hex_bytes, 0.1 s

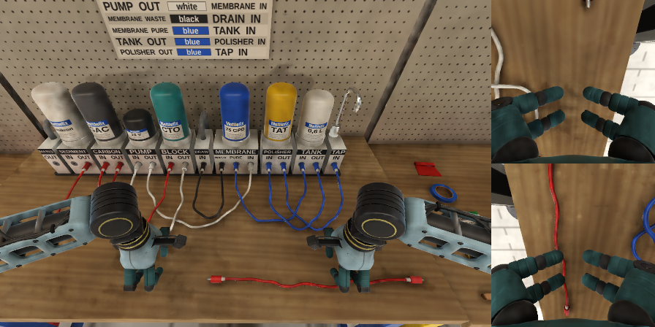R 206 524 199, -1 100 0, 0 0 100, 22, tips 19 -19 109, 19 19 109, -19 19 109, -19 -19 109. L -204 526 202, 0 100 0, -1 0 -100, 22, tips 19 19 109, 19 -19 109, -19 -18 109, -19 19 109. Base. Head 0 45. Camera 569, 0 71 71, 100 0 0

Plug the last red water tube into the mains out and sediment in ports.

800800800800800800CE6800800800800800800800800800800800800800800800800800800CD88008008008008008008008008008008008007DA6BC7FF800800
